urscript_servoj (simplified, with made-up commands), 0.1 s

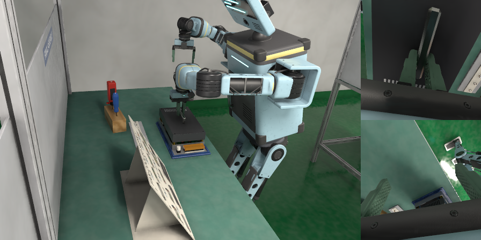R joints 105 103 -72 132 104 -106 -40, 239 -460 281, 0 0 -100, -94 34 0, 103. L joints 104 -2 -102 93 90 -78 5, 357 -93 123, 1 0 -100, 100 0 1, 14. Torso joints 499. Base. Camera 792 1216 806, -28 -84 -46, -96 29 6
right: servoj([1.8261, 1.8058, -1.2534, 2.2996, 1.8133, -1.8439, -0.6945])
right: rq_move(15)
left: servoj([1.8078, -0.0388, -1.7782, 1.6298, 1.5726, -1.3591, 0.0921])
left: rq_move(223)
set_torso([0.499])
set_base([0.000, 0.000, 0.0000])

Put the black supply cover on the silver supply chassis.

right: servoj([1.8261, 1.8070, -1.2535, 2.3007, 1.8136, -1.8438, -0.6946])
left: servoj([1.7998, -0.0451, -1.7831, 1.6201, 1.5733, -1.3614, 0.0899])
left: rq_move(255)
set_base([0.000, 0.000, 0.0001])
